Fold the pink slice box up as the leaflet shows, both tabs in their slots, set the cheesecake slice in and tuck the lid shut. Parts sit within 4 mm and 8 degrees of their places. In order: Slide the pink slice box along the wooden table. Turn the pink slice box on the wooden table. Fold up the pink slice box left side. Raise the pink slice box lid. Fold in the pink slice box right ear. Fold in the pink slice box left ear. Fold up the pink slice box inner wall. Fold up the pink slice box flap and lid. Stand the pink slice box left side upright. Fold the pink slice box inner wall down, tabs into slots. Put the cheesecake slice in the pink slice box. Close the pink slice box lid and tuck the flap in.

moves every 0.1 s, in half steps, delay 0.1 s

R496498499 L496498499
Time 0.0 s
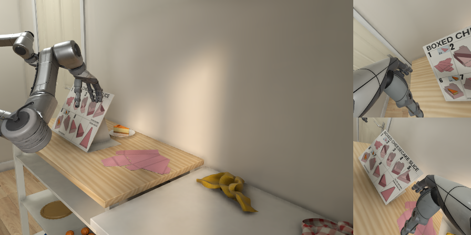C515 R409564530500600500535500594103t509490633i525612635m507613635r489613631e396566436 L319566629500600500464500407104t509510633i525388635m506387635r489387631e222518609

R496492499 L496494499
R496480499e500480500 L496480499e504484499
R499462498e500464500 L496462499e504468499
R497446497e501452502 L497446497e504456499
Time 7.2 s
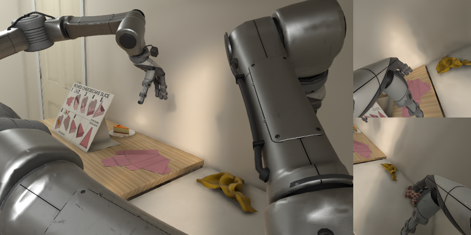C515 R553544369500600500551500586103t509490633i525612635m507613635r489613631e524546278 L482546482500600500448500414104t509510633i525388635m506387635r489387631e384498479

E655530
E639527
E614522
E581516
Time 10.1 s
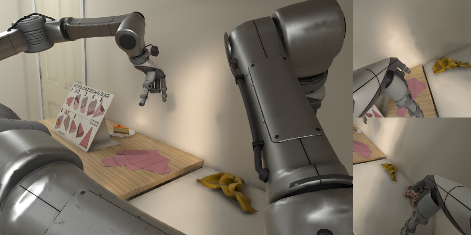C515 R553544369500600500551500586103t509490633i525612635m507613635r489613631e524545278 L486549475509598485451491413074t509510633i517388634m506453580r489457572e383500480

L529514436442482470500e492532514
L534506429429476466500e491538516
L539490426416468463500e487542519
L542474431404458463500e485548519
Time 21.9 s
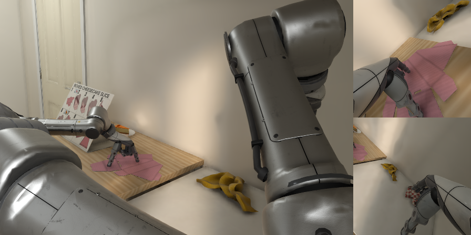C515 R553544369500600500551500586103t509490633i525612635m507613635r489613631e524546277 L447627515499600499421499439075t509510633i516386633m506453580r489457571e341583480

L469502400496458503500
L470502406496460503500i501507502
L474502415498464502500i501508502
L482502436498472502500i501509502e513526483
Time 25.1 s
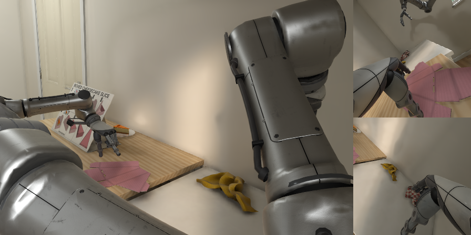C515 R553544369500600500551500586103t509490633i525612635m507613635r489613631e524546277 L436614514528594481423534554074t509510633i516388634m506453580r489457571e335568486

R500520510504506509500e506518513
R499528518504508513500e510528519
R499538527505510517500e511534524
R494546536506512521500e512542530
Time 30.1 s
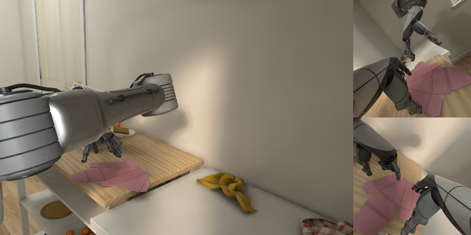C515 R434608489500600499584501554103t509490633i525612635m507613635r489613631e483536427 L426611519528594481423534553052t511496634i516401635m506453580r489457571e330566486

R489558549502508500500e444542518 L492496503t502490493i500511494
R491560542502508502500e450542513 L500496498500500500500t503490490i500510491
R494556534504506501500e457542510 Lt501496495i500504495
R496550523504504499500e464538505 L504496497t501497496i500504495
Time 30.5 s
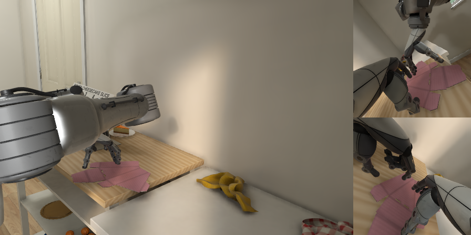C515 R432620498500600498587501549103t509490633i525612635m507613635r489613631e474544429 L425611520528594481423534553033t514483624i516414627m506453580r489457571e329566486

R496542511 Li500501499
R496530503 L504498497t500494501i501508499m500500499r500500499
R500520498504500499500 L503500495t500502502i500501499m501500500r500499500
R499516496 L503500495t500499499i500501498
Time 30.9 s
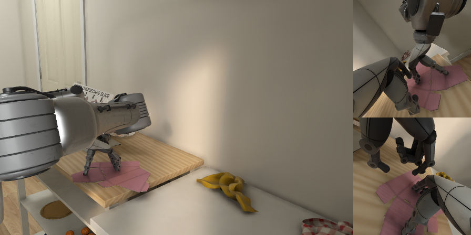C515 R431626500501600500588499548103t509490633i525612635m506613635r489613631e470548430 L426611520528594481423534553029t514480624i517419626m506453580r489457571e330566486

R501514496500498500500 L504500497t500495499i500504498m500500499r500500499
R502512491498494502500 L506502497t500500499i500499499m499500500r500501500
R503512483498486502500 L506504497t500497499i500503499
R507512474498478502500 L506504497t500502499i500497500m500500501r500500501
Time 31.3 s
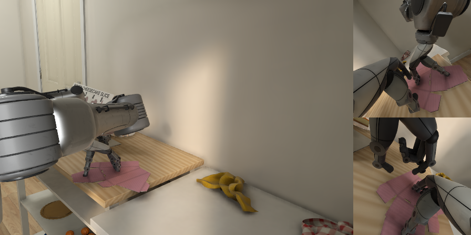C515 R431627500502600501585497552103t509489633i525612635m506614634r489613631e471548429 L426612519528594481423534553027t515480624i517419624m506453580r489457571e331566486

R510512464498470502500m501498502 L503502495t500501499
R512514457498464502500e556490484 L503502495t500502499
R514512457498462502500 L505502495
R514512457496462503500m500495502 L505502495
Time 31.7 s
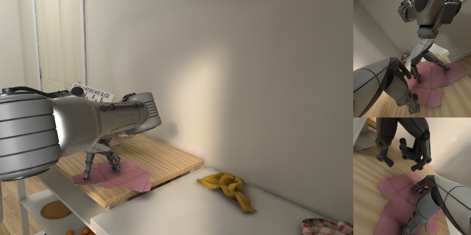C515 R433627493502600502572497570103t509489633i525612635m507616635r489613631e482545427 L427613519528594481423534553029t515481622i517418624m507453580r489457572e331567486

R517512458496462503500m500494502 L507504493
R517512460498460502500m500493502 L508508490
R521512458498458502500t500502501m500491502e560490471 L512512488
R523512457496458503500m500490502e559488469 L516516487
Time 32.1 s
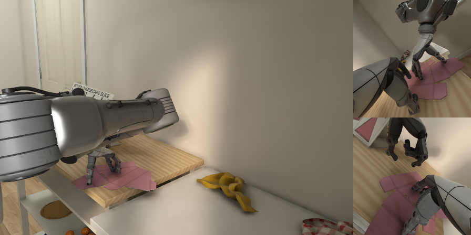C515 R436627488502600503554497584103t509489633i525612635m506617635r489613631e493542422 L428614518528594481423534553029t515481622i517418624m507453580r489457572e332568486

R523512459496460503500m500490501e557488467 L519522484e518510499
R522510463496464503500m499488501 L521526484e520508498
R517510472496474503500 L521528482
R511512482496484503500m500489501 L521528482
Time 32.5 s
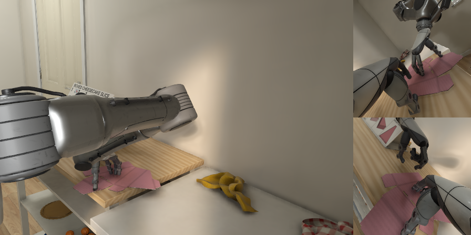C515 R440627481501600503529497596103t509488632i525612635m506614635r489613631e503538416 L433620515528594480423534553029t515481622i517418624m507453580r489457572e334571485

R502512491494494503500t500504501m500490502 L518522485
R499510494494502503500m500489502 L512516490
L507508493
R499512494
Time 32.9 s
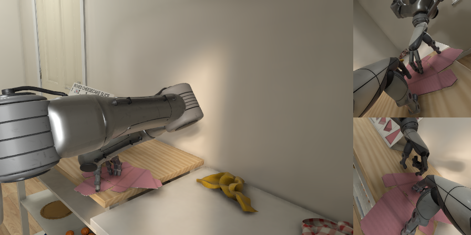C515 R441627481501600502528498596103t509489633i525612635m506614635r489613631e503538416 L435624513528594480423534554029t515481622i517418624m507453580r489457572e336573484

R499512494494500501500m500488502
Rt501504501
hold
Rm501488503
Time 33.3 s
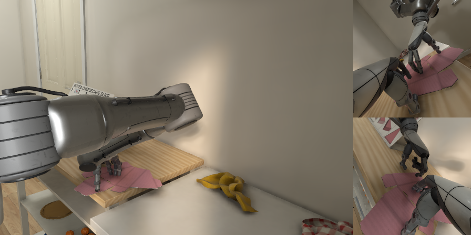C515 R441627481502600502528498596103t509490633i525612635m506614635r489613631e503538416 L436624513528594481423534553029t515481622i517418624m507453580r489457572e336573484

hold
Rm501488503 L504498497
Rt501504501
Rm501488502 L504498497
Rt501504501
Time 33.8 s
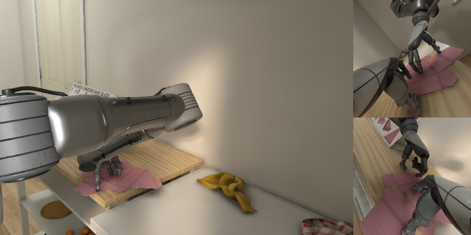C515 R441627481502600502528497596103t509491633i525612635m506613635r489613631e503538416 L436624512528594481423534554029t515481622i517418624m507453580r489457572e336573484

hold
Rt501505501
R499504492m501487502
R497488492t501503500
R494482499494508503500
R492486510498522502500t499497500m500497500
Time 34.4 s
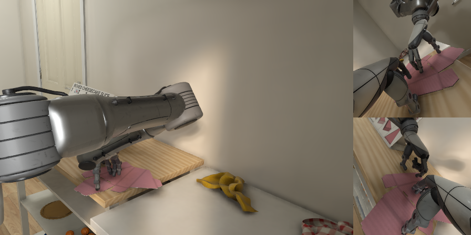C515 R440625481501600500530500596096t509495633i525612635m507601637r489613631e502537416 L436624513528594481423534553029t515481622i517418624m507453580r489457572e336573484

R486494523500540500500t499496500m499508499e454510529
R480502536502558500500m499511498e428520542
R480506534502554498500t500499500
R487514519504532497500t500499500
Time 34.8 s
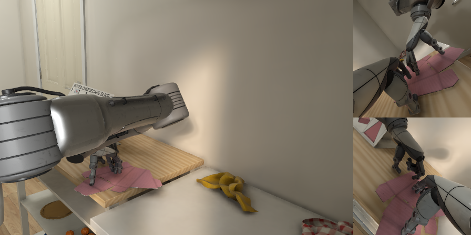C515 R436626488501600500562499579103t509490633i525612635m506612635r489613631e491540423 L436624513528594481423534553029t515481622i517418624m507453580r489457572e336573484

R496516503505512495500m500502500
R501516496
R503514493502498498500
R502514491502494500500
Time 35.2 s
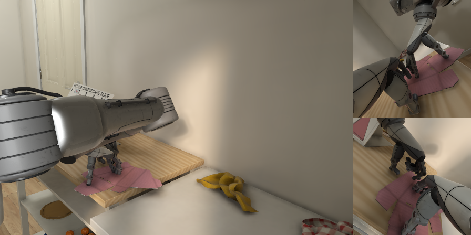C515 R436627488502600502563497577103t509489633i525612635m507613635r489613631e488542424 L436624512528594481423534554029t515481622i517418624m507453580r489457572e336573485

R506514489502488500500
R511512482502478498500
R514512475502470498500
R516512475502468500500t500502501m501499500e535492481
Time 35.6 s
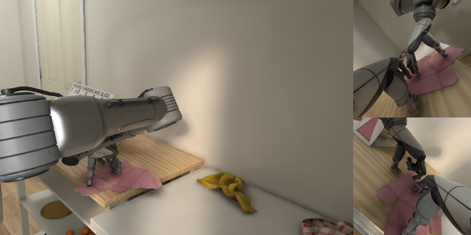C515 R437627486502600503554496584103t509488632i525612635m506614635r489613631e493541422 L436624513528594481423534553029t515481622i517418624m507453580r489457572e336573484

R516512475502468500500
R516512477502466500500t500503501
R515512481500470500500m501498501
R512512488500480500500
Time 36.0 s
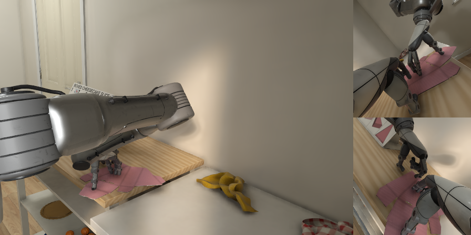C515 R439627483501600503535497593103t509489633i525612635m506614635r489613631e499538418 L436624512528594481423534553029t515481622i517418624m507453580r489457572e337573484

R509512492498490500500t500503501m502498501
R505510495494494503500m502497501
R503510495494496503500t500503501
Rt500503501
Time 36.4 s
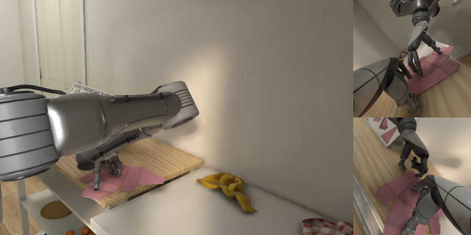C515 R440627482501600502532498595103t509490633i525612635m507614634r489613631e501537417 L436624512528594481423534554029t515481622i517418624m507453580r489457572e337573484

Rm501496502
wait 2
Rm501495502 L504510499500502500500
L508520501500504500500
L514518497500504500500
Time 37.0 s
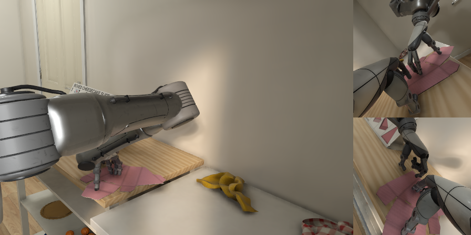C515 R440627482501600502532498595103t509490633i525612635m507614635r489613631e501537417 L436626513528594480423534554029t515481622i517418624m507453580r489457572e339574484

R501512496494498503500 L515510493
Rm501495502 L516504489
Rm501494502 L518504485
L516500487498502498500t500500501
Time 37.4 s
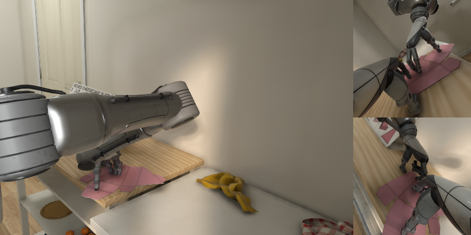C515 R440627482501600502532498595103t509490633i525612635m506614635r489613631e501537417 L439627512528594480424534555030t514482621i517418624m507453580r489457572e341574484

L512498490497502496500
Rm501493502 L511492492495500493500
L507484493494500491500t501494501
L507480495494502491500t501492501
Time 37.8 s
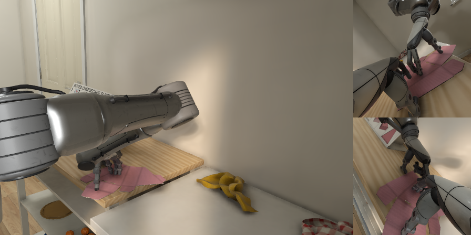C515 R440627483501600502532498595103t509490633i525612635m506614635r489613631e501537417 L440626511530593478425537554036t513487623i517418624m507453580r489457572e341575484

L509480494494502491500t502490500
L511480492492500489500t502489499
Rm503493502 L510478490492500489500t502488498
R499512494 L512476488492502487500t502487498
